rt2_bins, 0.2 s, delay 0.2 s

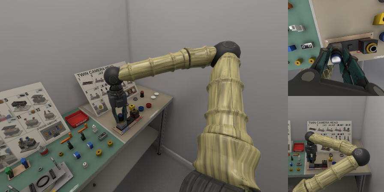R 548 -269 87, -1 -1 -100, -25 -97 1, 31. Base. Head -41 31. Camera 118 -61 492, 64 -57 -51, -66 -75 0

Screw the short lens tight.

0 128 128 129 128 128 119 150 128 128 128 128 128
